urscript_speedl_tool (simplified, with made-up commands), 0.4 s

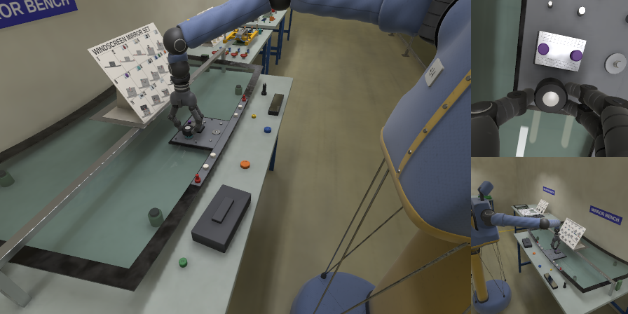R -211 612 958, 0 100 -1, 99 0 -16, 42, tips 0 -33 176, 15 32 178, -15 32 178. Base. Camera 701, 0 63 78, 100 0 0

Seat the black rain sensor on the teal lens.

speedl(in_tool([0.000, -0.001, 0.021, 0.00, 0.01, -0.01]), a=5)
rq_move(209)
set_thumb([0.000, 0.000, 0.000])
set_index([0.000, 0.000, 0.000])
set_middle([0.000, 0.000, 0.000])
set_base([0.000, 0.000, 0.000])
